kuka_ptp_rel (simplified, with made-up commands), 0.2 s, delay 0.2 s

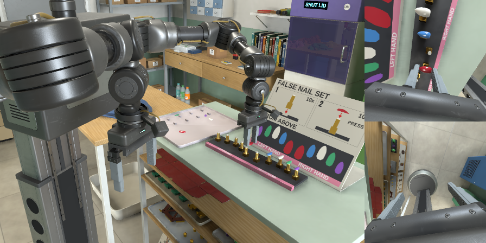R joints 103 20 -90 138 -84 12 -152, 362 -135 1097, 0 0 -100, 0 -100 0, 110. L joints 88 62 -108 104 -71 -5 -72, 448 444 935, -1 0 -100, -40 -92 0, 31. Torso joints 829. Base. Camera 754 -617 1489, -45 80 -40, 87 49 -1

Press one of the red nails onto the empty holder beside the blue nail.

R: PTP_REL {A1 -0.02, A2 0.05, A3 -0.01, A4 -0.04, A5 0.00, A6 -0.01, A7 -0.09}
L: PTP_REL {A1 -0.33, A2 -1.29, A3 0.14, A4 -1.36, A5 0.12, A6 0.06, A7 0.28}
L: GRIP(25.3)
